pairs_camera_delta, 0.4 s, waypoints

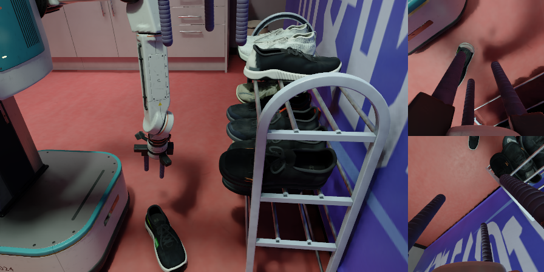R 3 -169 462, 3 84 54, 11 -54 83, 116. L -178 123 1055, -14 69 71, 41 -61 68, 58. Camera 955, -3 -84 -54

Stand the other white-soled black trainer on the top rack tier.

R: position x=-12 y=+8 z=-17 rotation rx=-0.1 ry=+0.0 rz=+0.0 | L: position x=-18 y=+77 z=+41 rotation rx=+0.5 ry=+4.8 rz=+3.1
